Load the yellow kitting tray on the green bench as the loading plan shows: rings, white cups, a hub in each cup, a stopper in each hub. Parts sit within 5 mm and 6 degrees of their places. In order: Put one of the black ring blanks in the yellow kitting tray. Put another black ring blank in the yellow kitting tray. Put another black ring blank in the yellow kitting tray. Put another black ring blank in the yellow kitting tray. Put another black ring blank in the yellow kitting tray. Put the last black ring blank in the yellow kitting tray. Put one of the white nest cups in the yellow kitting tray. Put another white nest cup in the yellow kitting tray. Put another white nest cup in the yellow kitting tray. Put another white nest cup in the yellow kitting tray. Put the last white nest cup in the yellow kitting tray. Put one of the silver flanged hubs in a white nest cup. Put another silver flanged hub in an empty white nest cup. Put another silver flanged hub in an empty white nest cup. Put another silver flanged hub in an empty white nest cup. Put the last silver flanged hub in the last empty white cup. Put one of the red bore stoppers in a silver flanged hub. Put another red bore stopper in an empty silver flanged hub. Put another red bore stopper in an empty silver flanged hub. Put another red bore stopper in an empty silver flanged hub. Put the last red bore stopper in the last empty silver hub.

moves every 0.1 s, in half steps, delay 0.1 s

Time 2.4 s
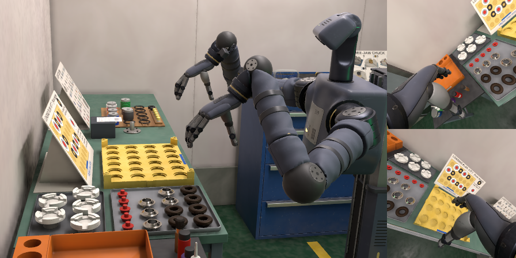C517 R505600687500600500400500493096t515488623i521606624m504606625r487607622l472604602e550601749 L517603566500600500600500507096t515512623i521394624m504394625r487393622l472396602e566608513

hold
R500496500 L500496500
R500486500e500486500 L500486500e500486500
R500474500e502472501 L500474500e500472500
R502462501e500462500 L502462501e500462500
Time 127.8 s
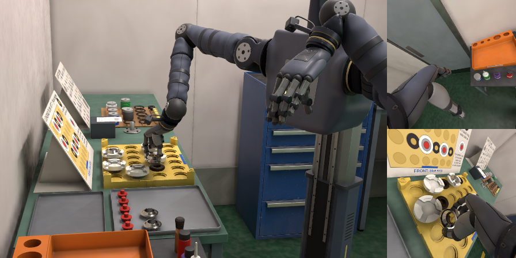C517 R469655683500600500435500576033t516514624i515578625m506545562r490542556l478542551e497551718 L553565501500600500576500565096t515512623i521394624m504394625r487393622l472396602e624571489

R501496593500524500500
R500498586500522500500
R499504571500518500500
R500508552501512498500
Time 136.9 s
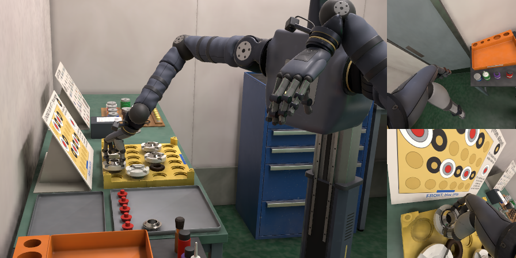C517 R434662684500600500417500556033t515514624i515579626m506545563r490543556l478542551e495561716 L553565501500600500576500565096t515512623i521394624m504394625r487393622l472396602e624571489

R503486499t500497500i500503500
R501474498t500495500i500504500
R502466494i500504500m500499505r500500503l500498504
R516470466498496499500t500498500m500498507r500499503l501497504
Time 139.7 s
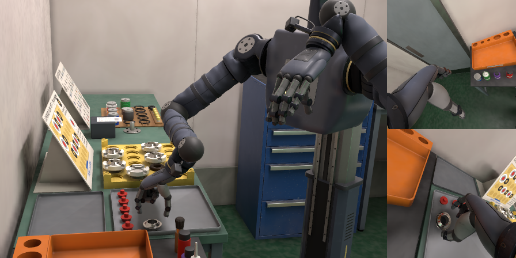C517 R477664586500600500402500519042t515507624i515586626m506543574r490540566l479539560e488610661 L553565501500600500576500565096t515512623i521394624m504394625r487393622l472396602e624571489

R497542501
R500542500
R500530500t500504500i500497500
R500518500t500512500i500489500
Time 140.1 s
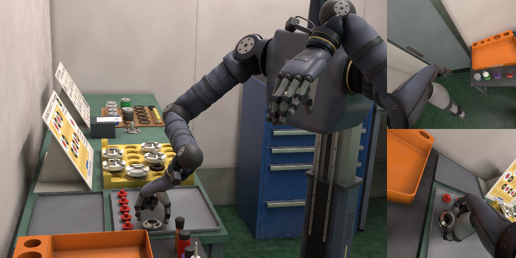C517 R477670586500600500402500519042t515507624i515586626m506543574r490540566l479539560e490612661 L553565501500600500576500565096t515512623i521394624m504394625r487393622l472396602e624571489

R500508500t500512500i500489500
Rt500502500i500498500
Rt501505499i501495499m500500498r500500498l500501498
Rt501507499i501493499m500500497r500500497l501500497
Rt501509499i501491499m500500497r500500497l501500497
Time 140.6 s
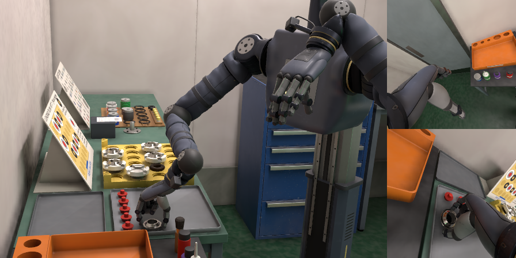C517 R477673586500600499402500519033t515514624i515580625m506543573r490540565l479539558e491613661 L553565501500600500576500565096t515512623i521394624m504394625r487393622l472396602e624571489

Rm500500497r500500497l501500497
R500496500i500491499m500500497r500500497
R500484500m500500497r500500497l500500498
R498470506m500500497r500500497l500500498
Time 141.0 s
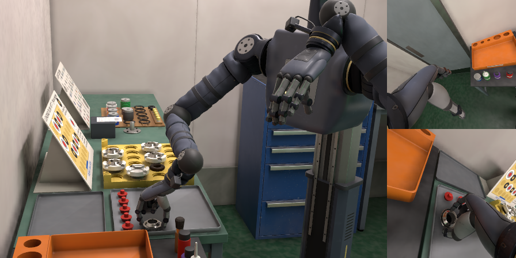C517 R477672586500600500402500519032t515514624i515580625m506543569r490540561l479539555e491613661 L553565501500600500576500565096t515512623i521394624m504394625r487393622l472396602e624571489

R492466529500506500500e487482523
R486466557500512500500t500509499m500500497r500501497l500501498e486476544
R481472579500514500500e489474565
R479478593500518500500e493470575
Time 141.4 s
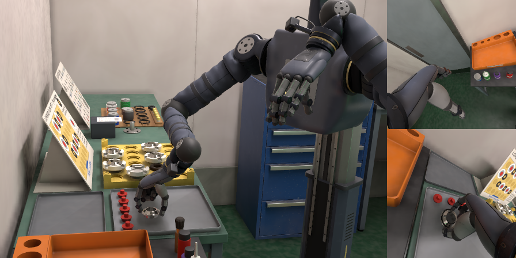C517 R474665594500600499403500525032t515514624i514579625m506543565r490541558l479540553e488609666 L553565501500600500576500565096t515512623i521394624m504394625r487393622l472396602e624571489

R478480597500518500500m500501498r500501499l500501499
R478482597500518500500
R478484597500520500500
R476484596502520501500t499509499m500501500r499501499l500501499
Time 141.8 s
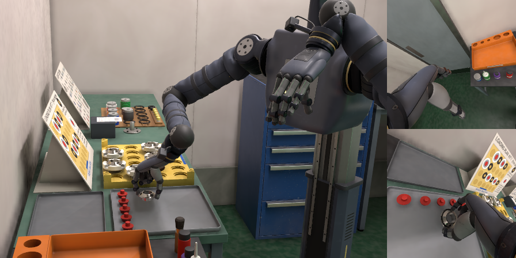C517 R470661615500600499407500538033t515514624i514579625m506544563r490542557l478541551e488602684 L553565501500600500576500565096t515512623i521394624m504394625r487393622l472396602e624571489

R475484598503518499500
R477484599501518498500
R477486599500518500500e507424563
R478486597500520500500
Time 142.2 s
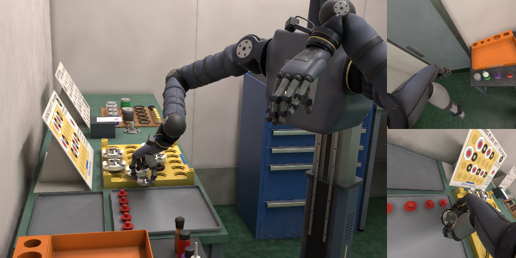C517 R465658637500600499414500551033t514514624i514579625m506545563r490542556l478542551e490590700 L553565501500600500576500565096t515512623i521394624m504394625r487393622l472396602e624571489

R478486597500520500500
R476488596500518500500
R478490592503518499500
R480492587503516499500
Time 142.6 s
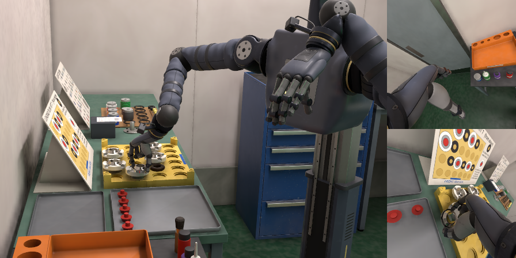C517 R459656658500600499422500563033t514514624i514579625m506545563r490542556l478542551e492572712 L553565501500600500576500565096t515512623i521394624m504394625r487393622l472396602e624571489

R483498569500512500500
R488502551500510500500
R495502528
hold
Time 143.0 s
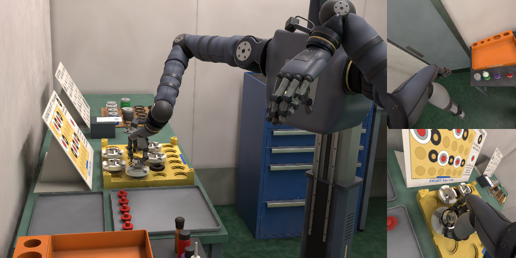C517 R456655672500600500428500569033t514514624i514579625m506545563r490542556l478542551e495560716 L553565501500600500576500565096t515512623i521394624m504394625r487393622l472396602e624571489

R500500500
hold
R500502500
R499512497
R497524497500502500500
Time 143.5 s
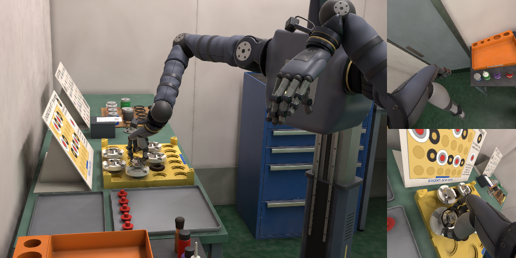C517 R456656672500600500428500569033t514514624i514579625m506545563r490542556l478542551e495560716 L553565501500600500576500565096t515512623i521394624m504394625r487393622l472396602e624571489

R499526497
R500522500
R501514498
R500508500t500506500i501493500
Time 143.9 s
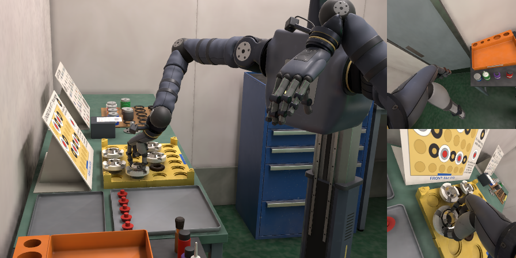C517 R456661672500600500428500570033t514514624i514579625m506545563r490542556l478542551e494564715 L553565501500600500576500565096t515512623i521394624m504394625r487393622l472396602e624571489

Rt500502500i500498500
Rt500499500i500501500
R501494498t500498500i500502500
R500488500t500497500i500503500
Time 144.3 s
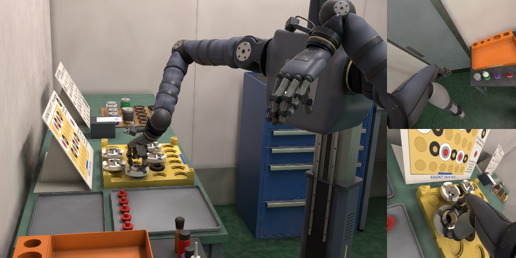C517 R456662672500600500428500570034t514514624i514580625m506545563r490542556l478542551e494565715 L553565501500600500576500565096t515512623i521394624m504394625r487393622l472396602e624571489

R500478500t500496500i500504500
R502466501t500496500m500499505r500500503l500498504
R502454501t501497500m500500506r500499504l500499503
R500452500m500500506r500500505l501498506
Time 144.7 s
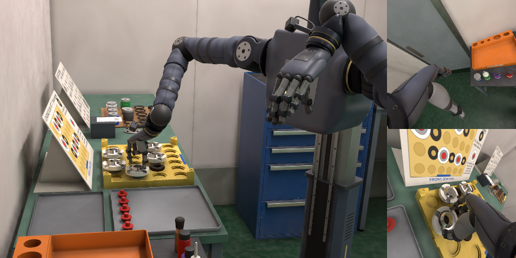C517 R456658672500600500429500570040t514510624i514584625m506545564r490542557l478541551e495562716 L553565501500600500576500565096t515512623i521394624m504394625r487393622l472396602e624571489

R500470500m500500505r500499505l501500503
R500490500m500499505r500500503l500500503
Rr500500502l500500502
Rr500500502
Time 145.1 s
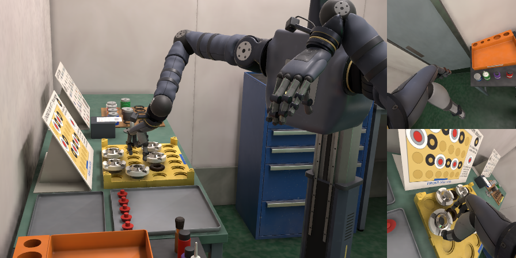C517 R456651672500600500428500570042t515508624i514585625m506544572r490541563l478540557e495557717 L553565501500600500576500565096t515512623i521394624m504394625r487393622l472396602e624571489

Rm500500501
Rl501500501
Ri501501500m500500501
Rt500496501i502507501m499501512
Rt500488501i505511501m499510532r500499501
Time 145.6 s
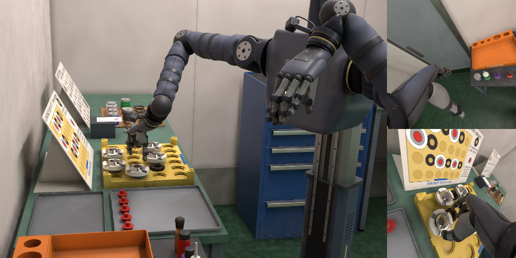C517 R456651672500600500428500570042t515508624i515586625m506544575r490541565l479540559e495557717 L553565501500600500576500565096t515512623i521394624m504394625r487393622l472396602e624571489

Rt500484499i507516499m499539546
Rt500485498i506510499m501559536l500499501
Ri504508498m501543516
Ri502504499m501524501
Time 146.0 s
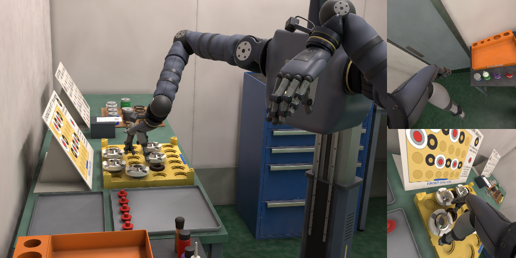C517 R456651672500600500429500570092t515490624i522602625m506590626r490540566l479539559e495557717 L553565501500600500576500565096t515512623i521394624m504394625r487393622l472396602e624571489

Rm501510499
Rm500507500
hold
hold
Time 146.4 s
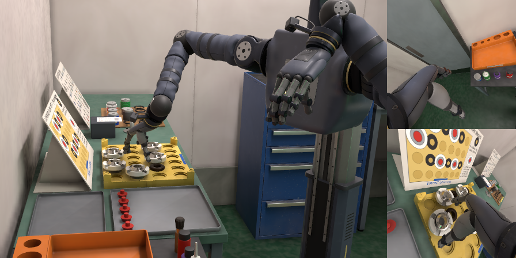C517 R456651672500600500429500570096t515488623i524606624m506606625r490540566l479539560e495557717 L553565501500600500576500565096t515512623i521394624m504394625r487393622l472396602e624571489

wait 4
R498502484500496500500t500505501i500497501m500498500
R492506467500492500500t500515502i500487501m500490500
R487512447499486502500t500516501i500485501m500488500
R483514430499480502500t500512500i500489500m500488500
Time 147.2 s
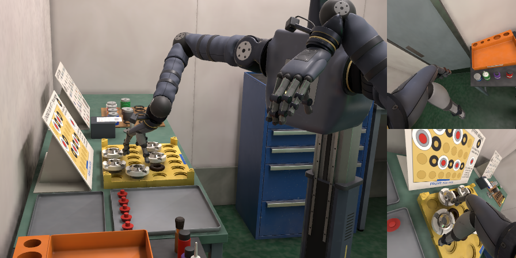C517 R455652669500600500426500568093t515494624i524600626m506603625r490540566l479539560e495560716 L553565501500600500576500565096t515512623i521394624m504394625r487393622l472396602e624571489

R479518418500478500500t500510500i500489500m500488500
R478522416500478500500t500514500i500489500m500488500
R479524418500478500500t500514500i500489500m500488500
R483524426500480500500t500511500i500488500m500488500e485556457
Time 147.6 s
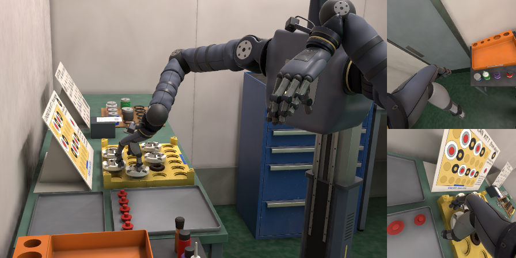C517 R451656652500600500417500555059t515511625i524583626m506586625r490540566l479539560e491576710 L553565501500600500576500565096t515512623i521394624m504394625r487393622l472396602e624571489

R487526443499484502500t500509500i500488500m500488500
R490526461499488502500t500508500i500494500m500488500
R497518481t500503500i500495500m500495500
hold
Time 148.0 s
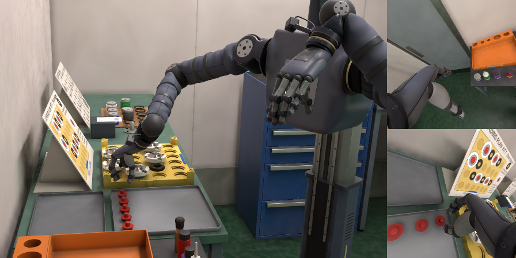C517 R447661639500600500410500544031t515524625i524570626m506571626r490540566l479539560e489586702 L553565501500600500576500565096t515512623i521394624m504394625r487393622l472396602e624571489

Rt500505499i500495499m500498499r500500499l500500499
Rt500501500i500499500m500499500r501500500l501500500
R502502501t500501500m500498500
R500516500i500501500
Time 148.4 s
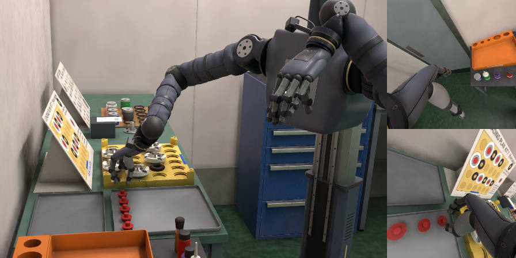C517 R447662638500600500410500544024t515528624i524566625m506568625r490540566l479539559e489587701 L553565501500600500576500565096t515512623i521394624m504394625r487393622l472396602e624571489

R500532500r499500500
R499536502r499500500
R500530500t500504500i500496500m500496500
R500516500t500505500m500495500
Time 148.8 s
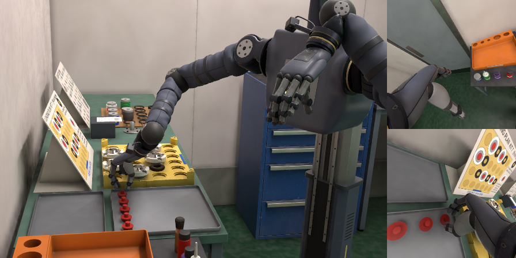C517 R447668638500600500410500544025t515527624i524567625m506567625r490540566l479539560e490589700 L553565501500600500576500565096t515512623i521394624m504394625r487393622l472396602e624571489

R500506500t500505500i500495500m500495500
Rt500505500i500495500m500495500
Rt500505500i500495500m500495500
Rt500505500i500495500m500495500
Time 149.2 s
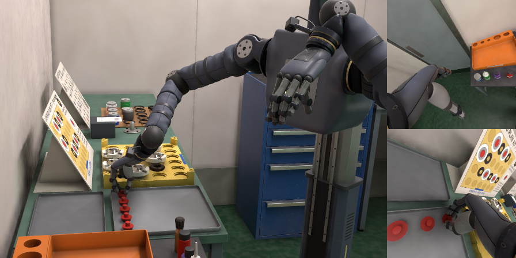C517 R447670638500600500410500544013t515533625i524561625m506561625r490540566l479539560e490591699 L553565501500600500576500565096t515512623i521394624m504394625r487393622l472396602e624571489

Rt500505500i500495500m500495500
Rt500500499i500494500m500500499
R502498501t500504498i500498499m500498498
R502484501t501509497i499498498m500496498r500500497l500500498
